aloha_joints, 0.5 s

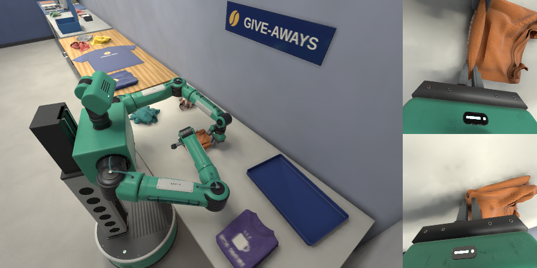R joints 83 24 -90 120 -110 79 86, 464 23 22, 20 22 -95, -22 96 18, 9. L joints 94 16 -103 79 107 -93 -104, 593 55 22, -27 11 -95, -22 96 18, 9. Torso joints 507. Base. Camera 270 -779 950, 21 70 -69, 96 -29 0
[1.639, 0.283, -1.794, 1.383, 1.863, -1.616, -1.822, 0.08, 1.444, 0.416, -1.572, 2.099, -1.927, 1.384, 1.496, 0.08, 0.507, 0.000, 0.000, 0.000]

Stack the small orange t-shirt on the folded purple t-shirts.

[1.705, 0.360, -1.750, 1.458, 1.911, -1.641, -1.825, 0.05, 1.532, 0.343, -1.513, 2.079, -1.823, 1.487, 1.526, 0.05, 0.507, 0.000, 0.000, 0.000]
